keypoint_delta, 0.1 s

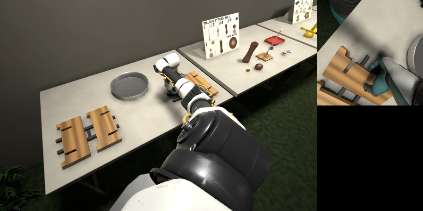R 126 636 670, 60 72 35, -63 70 -35, 33, tips 15 23 124, 23 71 125, 6 71 125, -10 40 66, -22 39 59. Base. Head -55 50. Camera 702, 0 77 64, 100 0 0

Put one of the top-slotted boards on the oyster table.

R503489502497503499503497502t500500500i499499499m500500500r500500500l500500500 B500500500
